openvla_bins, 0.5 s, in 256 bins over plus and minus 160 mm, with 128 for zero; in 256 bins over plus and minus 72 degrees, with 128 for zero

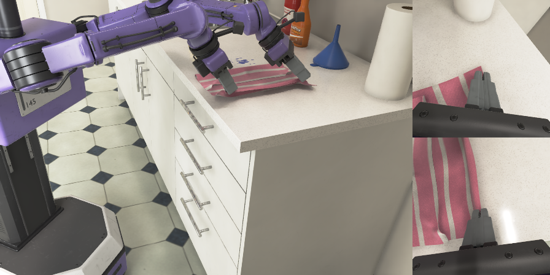R 61 -130 962, 47 61 63, 37 51 -77, 2. L 270 -172 1039, 69 68 25, -21 52 -83, 2. Camera 1360, 3 -84 -54

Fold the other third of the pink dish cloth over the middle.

123 107 131 128 128 128 9 123 106 130 128 128 128 9
